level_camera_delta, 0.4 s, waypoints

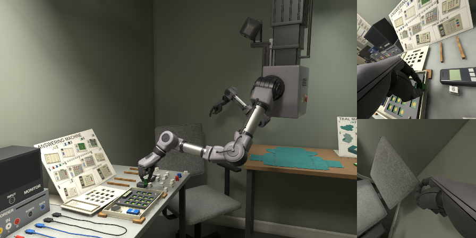R 309 286 2120, 0 100 0, -83 0 55, 0, tips 33 78 94, 26 110 121, 5 40 64, -11 37 59, -27 36 54. L -162 472 1252, -5 100 0, 96 5 26, 2, tips 14 -34 125, 21 -58 126, 5 -44 68, -11 -41 60, -27 -38 55. Base. Camera 543, 0 14 99, 100 1 0

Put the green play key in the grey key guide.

R500500500t500500500i500500500m500500500r500500500l500500500 L472511467503529511498t502492498i499508498m500500498r500499499l500500500 B500500500
